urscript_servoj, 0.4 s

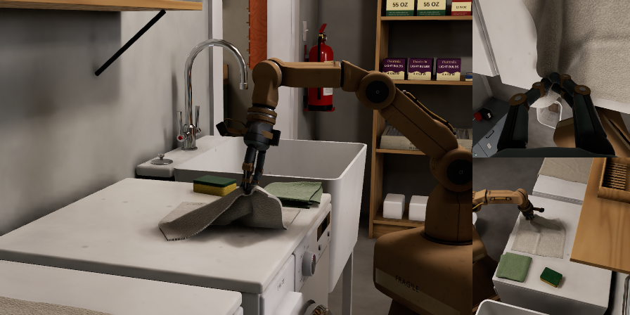R joints 30 39 50 -11 95 72, 459 -150 101, 31 16 -94, -61 -72 -33, 0, tips 0 -8 123, 10 4 124, -10 6 123. Torso joints 335. Camera 1028 967 415, -43 -88 -20, -90 44 -1
servoj([0.5200, 0.6857, 0.8809, -0.1953, 1.6621, 1.2510])
rq_move(255)
set_thumb([0.000, -0.008, 0.123])
set_index([0.010, 0.004, 0.124])
set_middle([-0.010, 0.006, 0.123])
set_torso([0.335])

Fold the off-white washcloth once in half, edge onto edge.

servoj([0.8215, 0.7451, 0.8921, -0.0195, 1.8387, 0.8650])
set_thumb([0.000, 0.003, 0.118])
set_index([0.010, -0.003, 0.120])
set_middle([-0.010, -0.002, 0.120])
